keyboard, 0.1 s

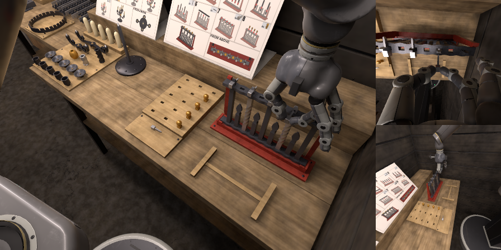R 214 435 356, 2 100 -1, 78 -2 -63, 7, tips 0 -18 175, 30 96 176, 0 13 178, -30 95 177. Base. Camera 668, -5 79 62, 100 6 0

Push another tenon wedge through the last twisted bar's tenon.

> f1 i1 x7
